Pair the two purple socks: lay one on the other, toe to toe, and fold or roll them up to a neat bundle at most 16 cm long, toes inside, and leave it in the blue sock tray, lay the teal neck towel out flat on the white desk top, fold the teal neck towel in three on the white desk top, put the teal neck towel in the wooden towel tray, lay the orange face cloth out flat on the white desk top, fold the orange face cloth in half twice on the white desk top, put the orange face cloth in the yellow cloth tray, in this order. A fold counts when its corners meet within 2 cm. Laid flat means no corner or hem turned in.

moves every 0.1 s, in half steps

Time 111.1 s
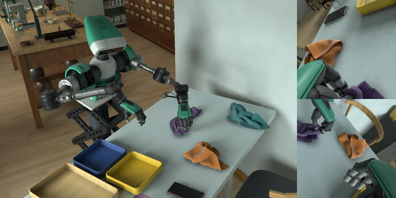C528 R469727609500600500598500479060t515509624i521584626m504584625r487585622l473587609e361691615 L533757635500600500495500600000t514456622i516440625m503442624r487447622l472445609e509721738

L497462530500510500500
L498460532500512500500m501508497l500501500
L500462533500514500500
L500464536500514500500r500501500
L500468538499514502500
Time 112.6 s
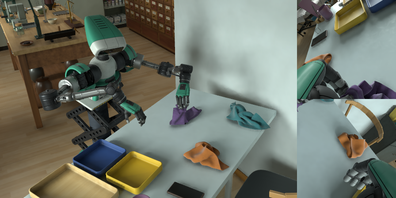C528 R469727609500600500598500479060t515509624i521584626m504584625r487585622l473587609e361691615 L534737663501600500532500595000t515456622i516440626m504443624r487448622l472446609e518719758

L514500540499518502500
L518504540500520500500
L520510541502520501500
L523512540502520501500
L525516541502520501500
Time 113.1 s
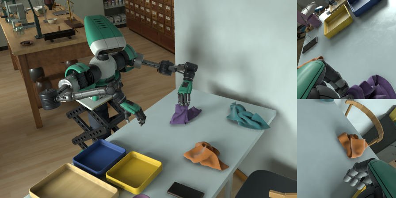C528 R469727609500600500598500479060t515509624i521584626m504584625r487585622l473587609e361691615 L538739673500600499547501588000t516456622i516440626m504443624r487448622l472446609e519719763

L524518538500520500500
L523518536500516500500
L523518531500514500500
L522520528500512500500
L520522527500512500500
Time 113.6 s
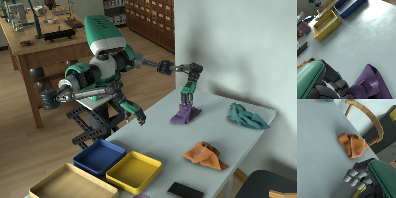C528 R469727609500600500598500479060t515509624i521584626m504584625r487585622l473587609e361691615 L544743681500600499559501581000t516456622i516440626m504443624r487448622l472446609e519719766

L519522529503512499500t503472484
L518524527503510499500
L517526524500508500500
L515530523500508500500
L517530524500508500500
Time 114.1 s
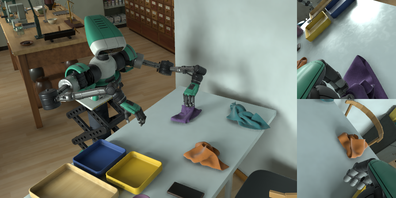C528 R469727609500600500598500479060t515509624i521584626m504584625r487585622l473587609e361691615 L548750688500600500566500575000t517456622i516440626m504443624r487448622l472446609e518721768

L515532523500506500500
L515534520500504500500
L510526516500504500500
hold
L501502503
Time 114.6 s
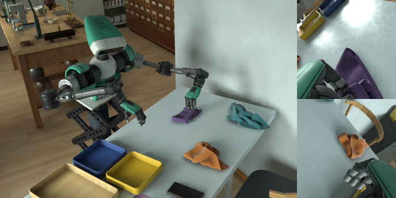C528 R469727609500600500598500479060t515509624i521584626m504584625r487585622l473587609e361691615 L552757692500600500569501573000t517456622i516440626m504443624r487448622l472446609e518722769

hold
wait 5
L498508499
L498516499501498498500t503472485
L498516499t502481491i504518493m500505498r500498500l500498500
Lt499498499i504508497m500499500r500494500l500494500
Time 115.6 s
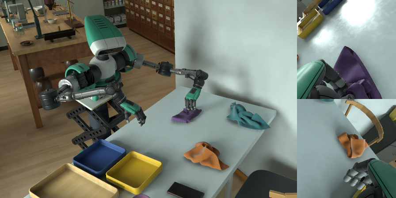C528 R469727609500600500598500479060t515509624i521584626m504584625r487585622l473587609e361691615 L551759692500600500568500573000t517456622i516440626m504443624r487448622l472446609e518723769

Lt498510502i504500499m500496501r500492499l501494500
Lt496512502i501498499m500496501r500492500l501494500
Lt497512502i501497500m500496501r500495500l500495500
Lt498507501m500498500
Lt500501500
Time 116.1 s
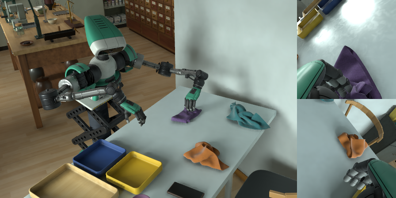C528 R469727609500600500598500479060t515509624i521584626m504584625r487585622l473587609e361691615 L551759692500600500568500573016t515470625i521439625m504438626r487438622l472437609e518723769

Lt500501500i500498500m500498500r500498500l500497500
L499494502t501505500i500493500m500494500r500493500l500493500
L499486502t500502500i500497500m500498500r500497500l500497500
L499476502t500506500i500493500m500494500r500493500l500493500
L501470503t500501500i500499500m500499500r500499500l500498500
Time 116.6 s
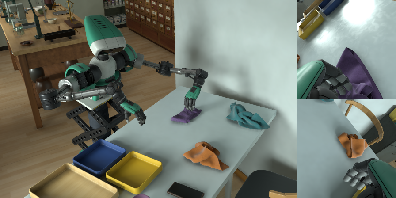C528 R469727609500600500598500479060t515509624i521584626m504584625r487585622l473587609e361691615 L551756692501600500568500573026t515474625i521432625m504433625r487432622l472430610e518723769

L505466504t500507500i500493500m500493500r500493500l500493500
L507464508t500501500i500499500m500499500r500499500l500499500
L508468511t500507500i500494500m500494500r500494500l500494500
L509474513t500501500i500499500m500499500r500499500l500499500
L513484515t500505500i500495500m500495500r500495500l500495500
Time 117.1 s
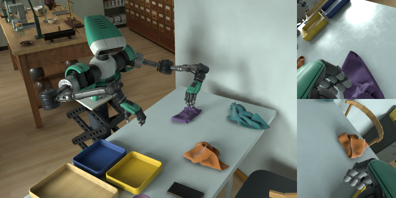C528 R469727609500600500598500479060t515509624i521584626m504584625r487585622l473587609e361691615 L553749694501600500568500573037t515479625i521427625m504427625r487427622l472425610e519720770

L517490519t500501500i500499500m500499500r500499500l500499500
L520492523500502500500t500503500i500497500m500497500r500497500l500497500
L524494527m500498500
L529496532500502500500
L530498535
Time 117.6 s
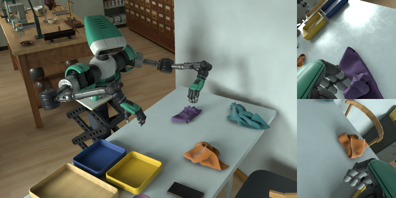C528 R469727609500600500598500479060t515509624i521584626m504584625r487585622l473587609e361691615 L559747701500600500569500572043t515482625i521424625m504424625r487424622l472422610e520718771

L519500525500502500500e505488507
L508500511
hold
hold
hold
L501510503499500502500t500499500i500501500m500501500r500501500l500501500
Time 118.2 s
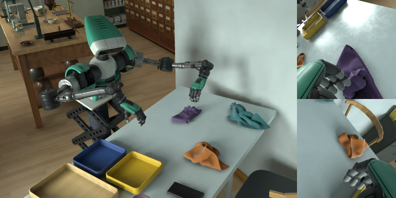C528 R469727609500600500598500479060t515509624i521584626m504584625r487585622l473587609e361691615 L561747703500600500569500572043t515482625i521424625m504424625r487423622l472422610e520716771

L505522504498500504500t500498500i500502500m500502500r500502500
L505530503496500505500t501494499l500502500
L504530502t500499500i500502500m500502500r500502500l501501500
L502530501496500503500l501502500
L502530501496500503500
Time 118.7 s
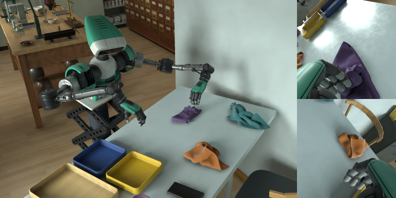C528 R469727609500600500598500479060t515509624i521584626m504584625r487585622l473587609e361691615 L562754704498600497569504572038t515479624i521426625m504426625r487426622l473423610e519718771

L502532501496500505500
L500532500
L498534499496500503500
L495532496496500503500
L496520498
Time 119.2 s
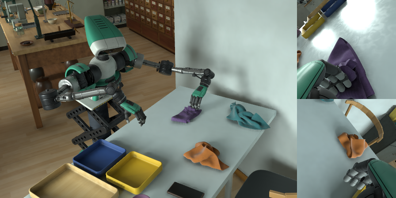C528 R469727609500600500598500479060t515509624i521584626m504584625r487585622l473587609e361691615 L562762703494600494569508572038t515480625i521427625m504427625r487426622l473424610e518722770

hold
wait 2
L500500500
hold
L500504500
L500506500
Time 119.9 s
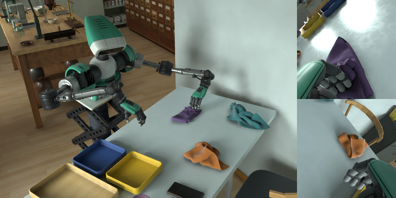C528 R469727609500600500598500479060t515509624i521584626m504584625r487585622l473587609e361691615 L562764703494600494569508572038t515480625i521427625m504427625r487426622l473424610e518722770

L498508499
L498508499
L498508499
L500508500
L500506500
